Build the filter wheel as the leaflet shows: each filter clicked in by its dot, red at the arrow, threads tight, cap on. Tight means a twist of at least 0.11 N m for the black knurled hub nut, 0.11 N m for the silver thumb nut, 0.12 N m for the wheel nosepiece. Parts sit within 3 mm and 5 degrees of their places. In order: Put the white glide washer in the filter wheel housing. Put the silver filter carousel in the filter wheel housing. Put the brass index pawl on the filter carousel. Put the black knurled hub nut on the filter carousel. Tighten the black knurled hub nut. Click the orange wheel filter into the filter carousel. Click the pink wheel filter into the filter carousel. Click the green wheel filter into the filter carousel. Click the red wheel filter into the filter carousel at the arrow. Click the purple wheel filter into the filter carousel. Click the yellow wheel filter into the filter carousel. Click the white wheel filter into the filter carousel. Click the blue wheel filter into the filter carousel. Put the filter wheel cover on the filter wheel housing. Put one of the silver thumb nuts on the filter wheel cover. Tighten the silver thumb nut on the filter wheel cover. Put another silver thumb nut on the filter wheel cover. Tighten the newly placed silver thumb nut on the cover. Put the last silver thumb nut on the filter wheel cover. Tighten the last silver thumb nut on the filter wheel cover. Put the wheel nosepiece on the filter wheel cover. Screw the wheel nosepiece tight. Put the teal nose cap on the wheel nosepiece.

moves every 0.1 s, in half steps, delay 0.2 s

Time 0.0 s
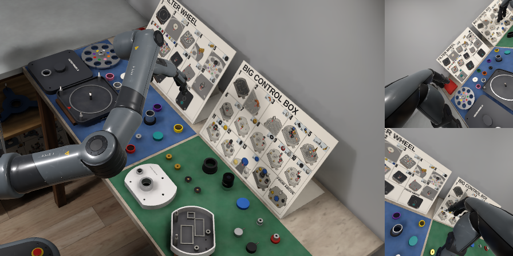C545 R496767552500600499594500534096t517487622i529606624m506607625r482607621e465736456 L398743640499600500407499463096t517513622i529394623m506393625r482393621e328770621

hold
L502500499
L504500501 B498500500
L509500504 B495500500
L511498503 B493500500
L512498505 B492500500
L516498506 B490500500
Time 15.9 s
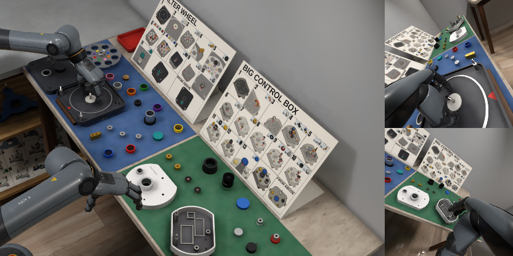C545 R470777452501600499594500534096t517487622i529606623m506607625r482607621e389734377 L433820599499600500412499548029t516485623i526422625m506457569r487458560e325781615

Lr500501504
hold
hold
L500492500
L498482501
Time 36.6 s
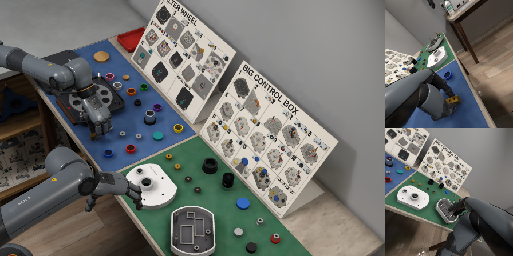C545 R470777452501600499594500534096t517487622i529606623m506607625r482607621e389734377 L443824557500600501428499569002t517467624i525441625m506456575r487460567e347791611

Lt502487496i499512495
Lm500500497r500500497
Lm500500497r500500497
Li499512496m500500497r500500497
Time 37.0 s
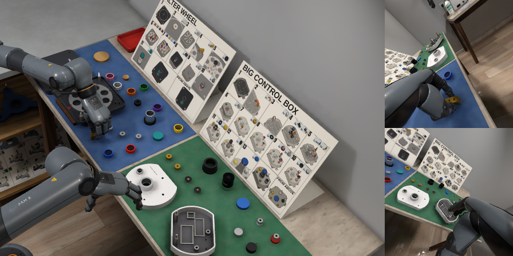C545 R470777452500600499594500534096t517487622i529606623m506607625r482607621e389734377 L443825557499600501428499569000t516466623i524442624m506456572r487460564e347791611

Lm500500497r500500497
hold
Lm500500497r500499497
L500494500
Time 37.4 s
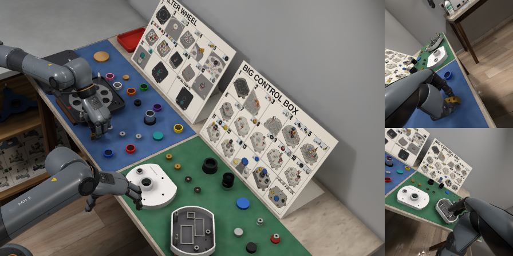C545 R470777452500600499594500534096t517487622i529606623m506607625r482607621e389734377 L443824557500600501428499569000t516465623i524442625m506456568r487460561e347791611

L500486500i499512495m500500497r500499498
L501472502
L501460502500498500500
L504454505500488500500m500499499r500499499
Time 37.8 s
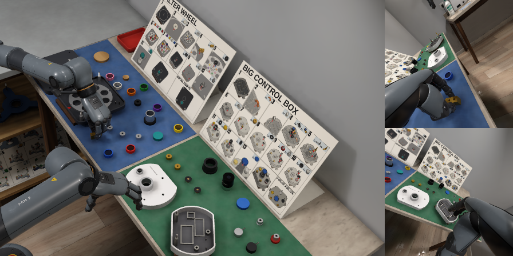C545 R470777452500600499594500534096t517487622i529606623m506607625r482607621e389734377 L443823557500600501428499569000t516465623i524443625m506456565r487459558e348790611

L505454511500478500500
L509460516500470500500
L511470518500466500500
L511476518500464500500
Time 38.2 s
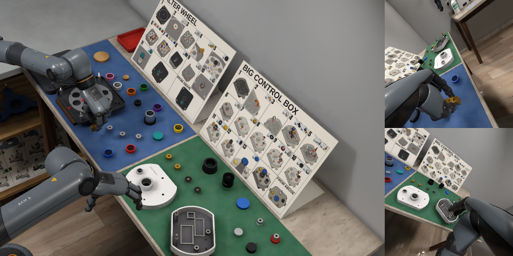C545 R470777451500600499594500534096t517487622i529606623m506607625r482607621e389734377 L444814558499600501422499563000t516465623i524443624m506455564r486458556e348787612

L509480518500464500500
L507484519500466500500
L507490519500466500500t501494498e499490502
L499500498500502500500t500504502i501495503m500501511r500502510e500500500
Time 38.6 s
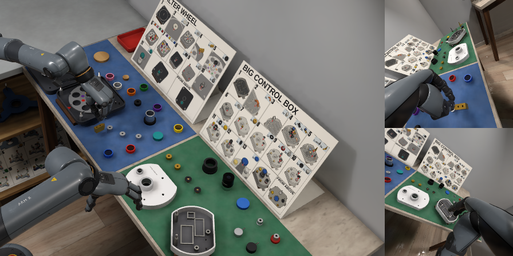C545 R470777452500600499594500534096t517487622i529606623m506607625r482607621e389734377 L446808562499600500408499540000t517460621i524449622m506455563r486457556e348785613

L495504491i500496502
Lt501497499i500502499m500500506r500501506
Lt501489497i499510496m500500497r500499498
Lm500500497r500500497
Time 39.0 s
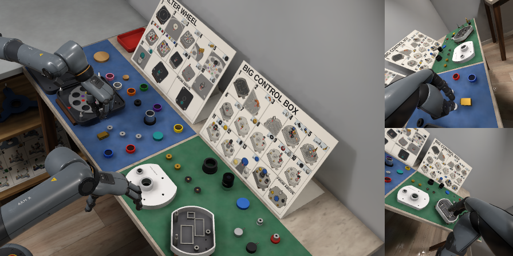C545 R470777452500600499594500534096t517487622i529606623m506607625r482607621e389734377 L446808563499600500406499535000t517462623i524446624m506457572r487460564e348785613

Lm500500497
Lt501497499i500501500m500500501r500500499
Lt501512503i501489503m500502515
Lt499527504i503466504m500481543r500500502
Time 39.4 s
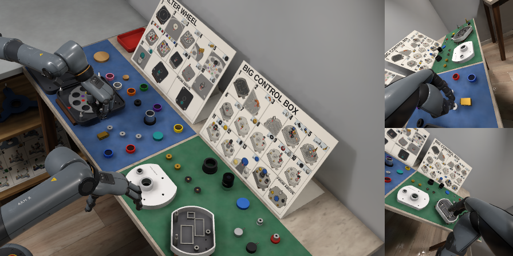C545 R470777452501600499594500534096t517487622i529606623m506607625r482607621e389734377 L446808563499600500406499535000t516459622i524449623m506456570r487459562e348785613

Lt501541502i504458502m500448550r500501504
L500500500t501540498i504460497m500439534r500501504
Lt501528496
Lt500515496i501489497m500481500
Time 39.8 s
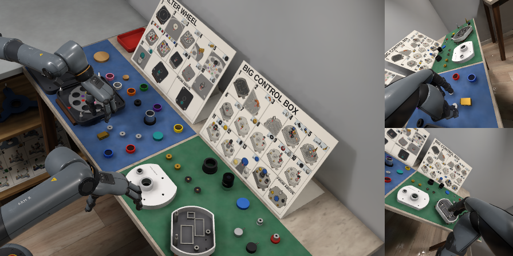C545 R470777452501600499594500534096t517487622i529606623m506607625r482607621e389734377 L446808563499600500406499535040t516484626i527418628m506438614r487460564e348785613

hold
Lm500497500
hold
hold
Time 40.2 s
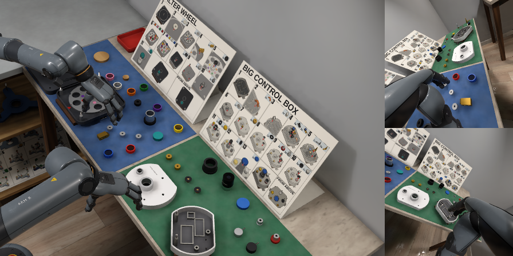C545 R470777452501600499594500534096t517487622i529606623m506607625r482607621e389734377 L447808563499600500406499535096t517512622i529395624m506394625r487460566e348785613

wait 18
L501500498500504500500t500499501i500501501m500502500
L501500498500506500500t500495502i500505501m500503500
L501502496500510500500i500504501m500505500
L503502495500516500500t500492502i500499500m500501500
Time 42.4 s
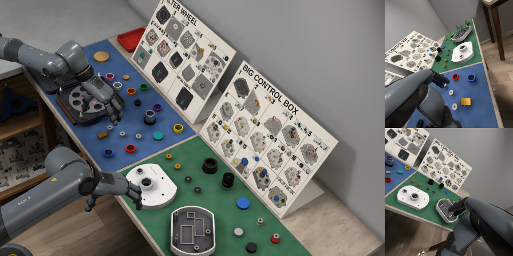C545 R470777452501600499594500534096t517487622i529606623m506607625r482607621e389734377 L447808563499600500407499537096t517512622i529395624m506394625r487460566e348785613

L503504495500520500500t500490502i500498500m500502501r500499499
L503504495500522500500t500496500i500501499m500504500r500500501
L502504493500526500500t500494499i499509499m500510499r500500501
L502504493500528500500t500492499i499510499m500510499
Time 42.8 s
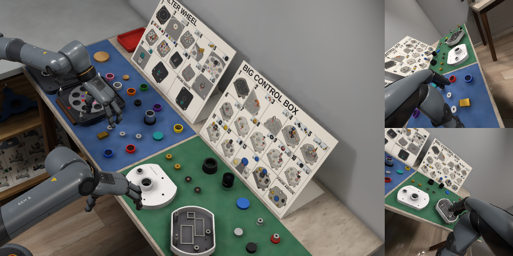C545 R470777452501600499594500534096t517487622i529606623m506607625r482607621e389734377 L447809562499600500412499548087t517502625i528400625m506397625r487460566e349785612

L502506491500528500500t499490500i499510500m500512500
L502506491500528500500t499489500i499512500m500513500
L500506492500530500500t500489500i499512500m500512500
L500506494500528500500t500490500i499511500m500512500
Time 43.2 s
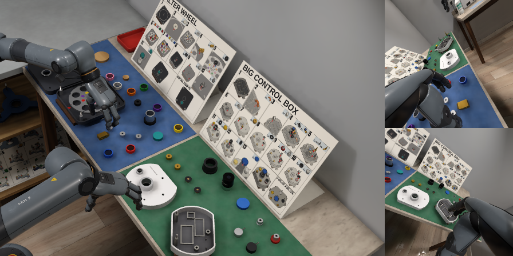C545 R470777452501600499594500534096t517487622i529606623m506607625r482607621e389734377 L448810560499600501424499565064t517493624i527412625m506411624r487460567e352785611

L502504493498522501500t500491500i499511500m500512500
L501504496498514501500t500492500i500505500m500505500
L499510498500508500500t500498500i500504500m500505500
L499516498i500501500m500500501
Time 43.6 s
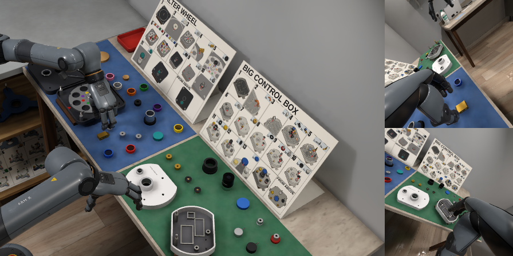C545 R470777452501600499594500534096t517487622i529606623m506607625r482607621e389734377 L448811558499600500438499578037t517480624i526428625m506427624r487460567e355786610

L499522498t500497499i500504500m500503500r500500499
L498526501t500497500i500501500m500501500r500500499
L498528501t500495499i500502499m500503499
L500528500t500499500i500499500m500501500r500500501
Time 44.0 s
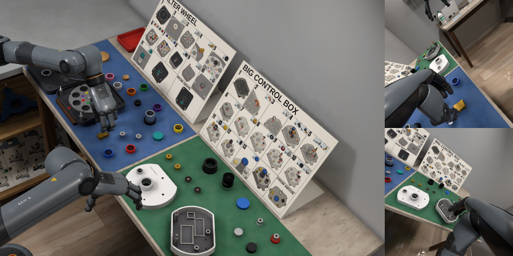C545 R470777451501600499594500534096t517487622i529606623m506607625r482607621e389734377 L448815558499600500440499580031t517477624i526431625m506429625r487460566e355787610

L502528501t500501500r500500501
L501526502m500499500
L501522502
L500520500
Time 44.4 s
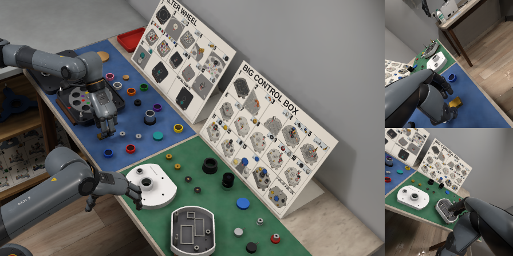C545 R470777451501600499594500534096t517487622i529606623m506607625r482607621e389734377 L448821558499600500440499580029t517476623i526430625m506430625r487460567e354790609

L498514501
L498510501
hold
L500502500
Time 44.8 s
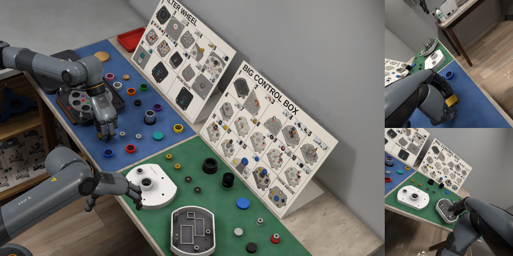C545 R470777452500600499594500534096t517487622i529606623m506607625r482607621e389734377 L448825559499600500439499580030t517476623i526430625m506430624r487460567e353791609

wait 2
L499500502
L497502503
L497502505
L497500505
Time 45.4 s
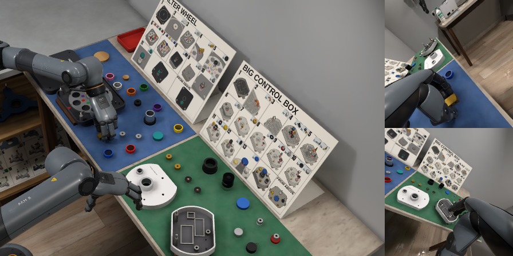C545 R470777451500600499594500534096t517487622i529606623m506607625r482607621e389734377 L448825559499600500439499580030t517476623i526430625m506430624r487460567e353791609

L497498505
L497496505
L497494505
L496492507
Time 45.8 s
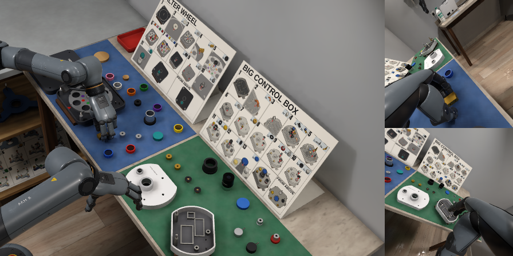C545 R470777452500600499594500534096t517487622i529606623m506607625r482607621e389734377 L447825560499600500439499580030t517476623i526430625m506430624r487460567e352791609

L496494507
L495496505
L495496504
L495496504
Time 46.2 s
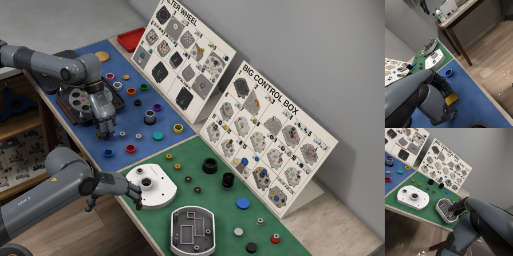C545 R470777451500600499594500534096t517487622i529606623m506607625r482607621e389734377 L447824561499600500439499580030t517476623i526430625m506430624r487460567e351791610

L495496504
L495496504
L495496505
L495496505
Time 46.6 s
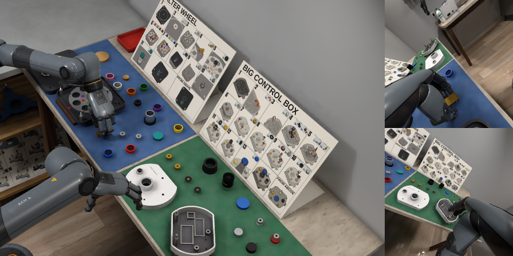C545 R470777451500600499594500534096t517487622i529606623m506607625r482607621e389734377 L446823562499600500439499580030t517476623i526430625m506430624r487460567e350790610

L495498505
L495498505
L497498505
L497498505m500501500
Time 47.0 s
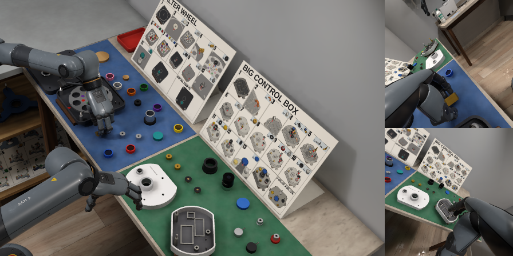C545 R470777451500600499594500534096t517487622i529606623m506607625r482607621e389734377 L445822563500600500439499580030t517476623i526430625m506429624r487460567e349790611

L497498505
L497498505
L497500505m500502500
hold
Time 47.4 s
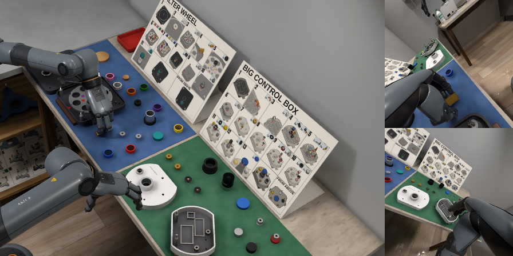C545 R470777451501600499594500534096t517487622i529606623m506607625r482607621e389734377 L444822564500600500440499580031t517477623i526430625m506429624r487460567e349789611

hold
hold
hold
L501500502t500496500i500504500m500500501
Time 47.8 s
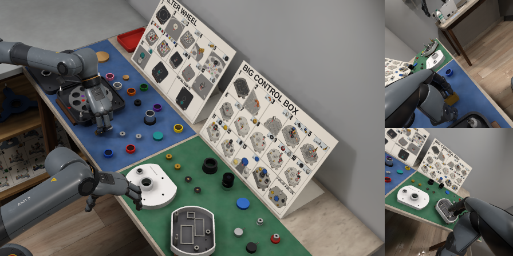C545 R470777451501600499594500534096t517487622i529606623m506607625r482607621e389734377 L444821564500600500440500580030t517477624i526430625m506430624r487460567e348789611

Li500502500m500501500r500500499
L501498502t501493499i500504499m500504499r500500498
Lt501494499i500504499m500505499r500500497
L501498502t500494498m500504499r500500497
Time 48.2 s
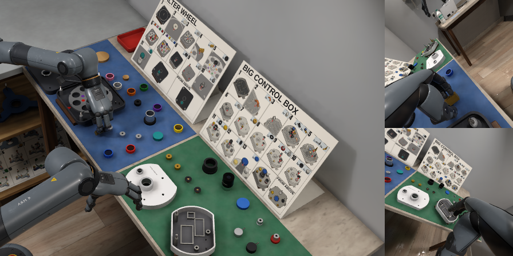C545 R470777451501600499594500534096t517487622i529606623m506607625r482607621e389734377 L444821564500600500440499580025t517473623i525432625m506430625r487460566e348789611

L500496500t500495499i500503500m500503500r500500497
L500496500t499504501i500498501m500499501r500500503
hold
hold
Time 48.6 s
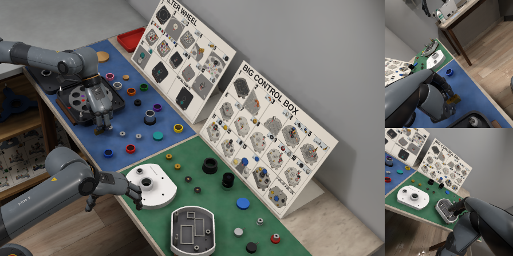C545 R470777452501600499594500534096t517487622i529606623m506607625r482607621e389734377 L444821565499600500439499580014t517466622i525436624m506435624r487460563e348789611

hold
hold
L503500495
L504502493
L504504493
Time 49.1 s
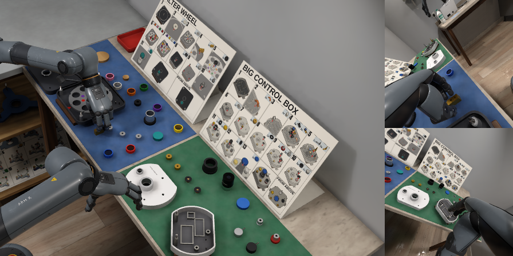C545 R470777452501600499594500534096t517487622i529606623m506607625r482607621e389734377 L444821565499600500439499580022t516472623i525434625m506434625r487460567e348789611

L504508493
L501512496
L498514501
L498512501
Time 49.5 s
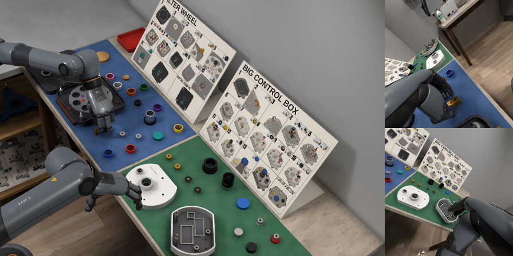C545 R470777452501600499594500534096t517487622i529606623m506607625r482607621e389734377 L445822563499600500439499580022t516472623i525434625m506434625r487460567e350789611

L500510500
hold
hold
Lt500498500i500504500m500503500
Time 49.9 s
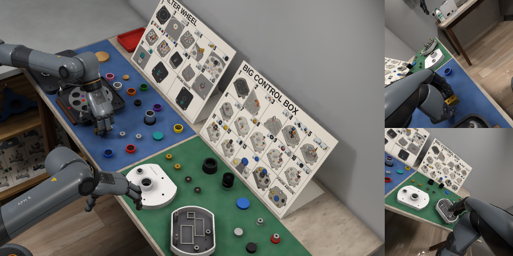C545 R470777452501600499594500534096t517487622i529606623m506607625r482607621e389734377 L445824563499600500439499580022t516472623i525434625m506434625r487460567e349790610

Lt500495500i499506500m500505500
Li499506500m500505500
Lt500496500i499506500m500505500
Lt500496501i500501500m500505500
